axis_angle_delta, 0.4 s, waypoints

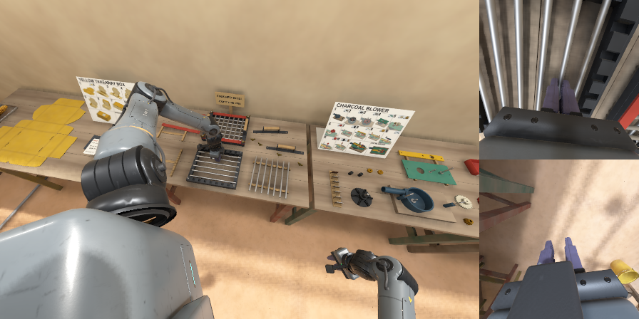R 554 -130 874, 0 -1 -100, 0 -100 1, 24. L 248 579 846, 0 0 -100, 53 85 0, 9. Base. Head 68 60. Camera 185 62 1709, 19 46 -87, 93 -37 0

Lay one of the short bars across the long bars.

right position: 0.0 0.0 0.0
left position: 0.0 0.1 0.2; rotation: 0.92 -0.36 0.19 0.1; gripper: 2.4
base: 0.0 0.0 0.0
